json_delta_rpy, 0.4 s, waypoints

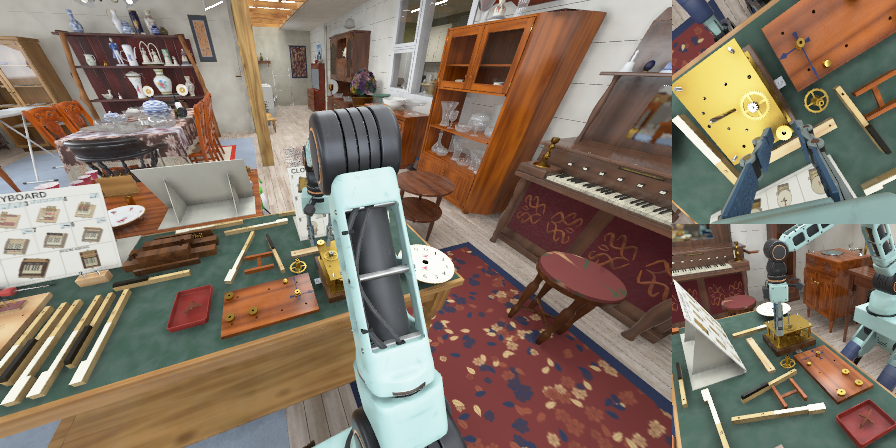R 565 -65 122, 0 0 -100, 34 94 0, 39. Base. Camera 2 103 603, 76 -30 -58, -37 -93 0

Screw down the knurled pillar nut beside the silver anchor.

{"arm": {"position": {"x": -0.7, "y": 0.0, "z": 0.0}, "rotation": {"roll": 0.0, "pitch": 0.0, "yaw": -0.2}, "grip": 0.00}, "base": {"forward": -0.5, "left": 0.1, "turn_left": 0.0}}
